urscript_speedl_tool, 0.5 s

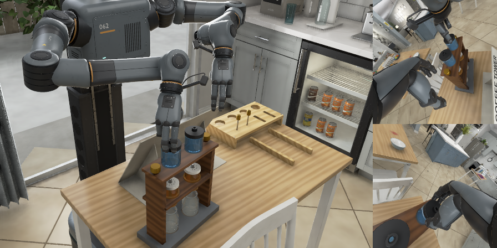R -19 581 883, 1 100 0, -15 0 -99, 51, tips 17 12 123, 26 78 125, 6 80 125, -14 43 56. L 116 547 1085, 1 100 0, 0 0 100, 73, tips 17 -2 123, 28 -91 124, 6 -91 124, -13 -40 66. Base. Camera 937, 2 51 86, 100 -3 0

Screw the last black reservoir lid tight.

speedl(in_tool([0.000, 0.001, -0.002, 0.01, 0.01, 0.24]), a=5) # right
rq_move(160) # right
set_thumb([0.000, 0.000, 0.000]) # right
set_index([0.000, 0.000, 0.000]) # right
set_middle([0.000, 0.000, 0.000]) # right
set_ring([0.000, 0.000, 0.000]) # right
speedl(in_tool([0.000, 0.000, 0.000, 0.00, 0.00, 0.00]), a=5) # left
rq_move(61) # left
set_thumb([0.000, 0.000, 0.000]) # left
set_index([0.000, 0.000, 0.000]) # left
set_middle([0.000, 0.000, 0.000]) # left
set_ring([0.000, 0.000, 0.000]) # left
set_base([0.000, 0.000, 0.000])
